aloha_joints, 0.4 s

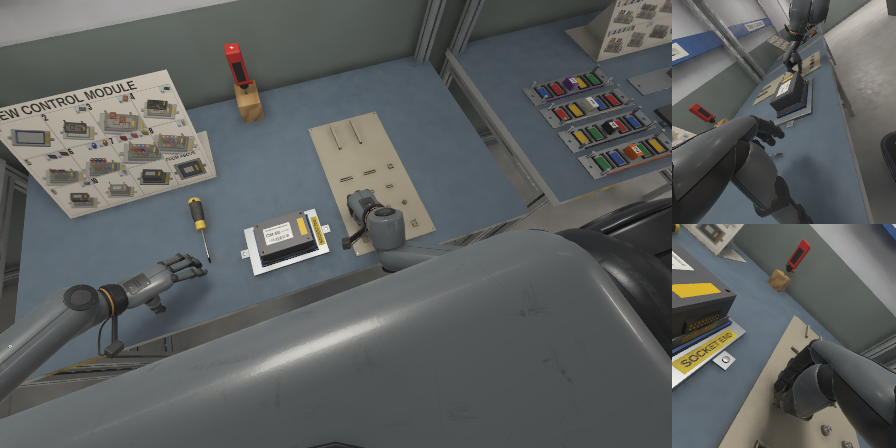R joints -4 44 -55 97 -29 -44 85, 421 -199 884, 10 -5 -99, 99 -2 10, 0, tips 17 38 123, 24 55 125, 6 55 125, -13 40 64. L joints -4 71 -40 107 104 -25 -69, 372 280 921, 7 -12 -99, -47 87 -14, 96, tips 17 16 120, 29 -109 121, 6 -110 123, -18 -110 119. Torso joints 906. Base. Head -20 66. Camera 106 -20 1637, 38 -14 -91, -35 -94 0
[-0.077, 1.233, -0.693, 1.875, 1.809, -0.441, -1.199, 1.00, 0.017, 0.016, 0.120, 0.029, -0.109, 0.121, 0.006, -0.110, 0.123, -0.018, -0.110, 0.119, -0.076, 0.767, -0.957, 1.698, -0.506, -0.772, 1.478, 0.00, 0.017, 0.038, 0.123, 0.024, 0.055, 0.125, 0.006, 0.055, 0.125, -0.013, 0.040, 0.064, 0.906, 0.000, 0.000, 0.000, -0.353, 1.155]

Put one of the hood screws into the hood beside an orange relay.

[-0.078, 1.234, -0.692, 1.876, 1.810, -0.440, -1.200, 1.00, 0.017, 0.015, 0.120, 0.029, -0.109, 0.121, 0.006, -0.111, 0.123, -0.019, -0.110, 0.119, -0.079, 0.780, -0.954, 1.729, -0.489, -0.788, 1.463, 0.00, 0.017, 0.043, 0.123, 0.024, 0.051, 0.124, 0.006, 0.051, 0.124, -0.013, 0.041, 0.060, 0.906, 0.000, 0.000, 0.000, -0.352, 1.155]
